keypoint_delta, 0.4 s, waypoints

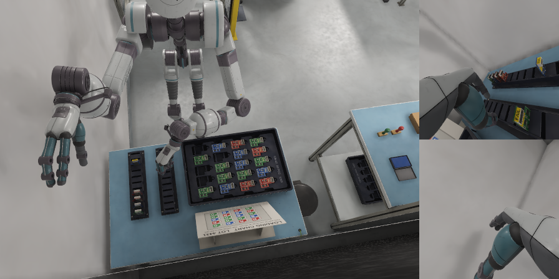R -344 678 209, 4 59 -81, 2 -81 -59, 119, tips 21 -14 152, 30 130 154, 6 130 154. L -215 1446 447, 1 94 -35, 59 28 76, 26, tips 21 -26 153, 22 -90 155, 9 -54 93. Base. Camera 1582, 2 92 40, 100 -2 0

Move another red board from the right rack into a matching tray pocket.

R500500500t500500500i500500500m500500500 L407507483543474449512481469t500500500i500500500m500499500 B500500500
